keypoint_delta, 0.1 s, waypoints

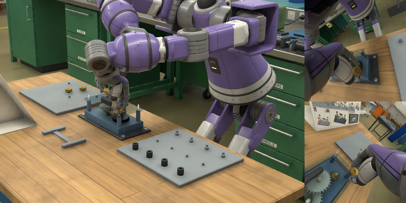R -151 569 1673, 0 100 0, -84 0 54, 21, tips 14 28 124, 23 65 126, 6 63 126, -10 43 56. L -99 569 1489, -1 100 1, -39 1 -92, 21, tips 16 -28 124, 24 -64 125, 5 -63 126, -11 -42 56. Base. Camera 662, 0 34 94, 100 -1 0

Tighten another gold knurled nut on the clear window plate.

R501500500511500518487500480t500497500i500504500m500504499r500499500 L501500500520499488479500506t500503500i500496500m500495500r500500500 B500500500
